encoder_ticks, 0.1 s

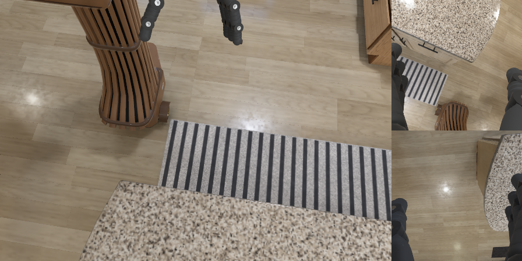R joints 111 -20 4 8 -114 -68, 673 7 679, 0 0 -100, 0 100 0, 126, tips 0 -75 145, 23 74 147, 0 74 147, -23 74 147. L joints 39 107 116 -75 85 -44, 441 470 744, 61 2 -79, 30 -93 20, 126, tips 0 76 145, 23 -74 147, 0 -74 147, -23 -74 147. Torso joints 871. Camera 753 524 1134, -34 -5 -94, -15 99 0
3314,1816,2095,2138,751,1278,126,0,-75,145,23,74,147,0,74,147,-23,74,147,2496,3264,3365,1192,3014,1549,126,0,76,145,23,-74,147,0,-74,147,-23,-74,147,871

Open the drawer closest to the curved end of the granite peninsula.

3315,1817,2093,2139,752,1278,126,0,-75,145,23,74,147,0,74,147,-23,74,147,2450,3242,3346,1190,2986,1627,126,0,76,145,23,-74,147,0,-74,147,-23,-74,147,871
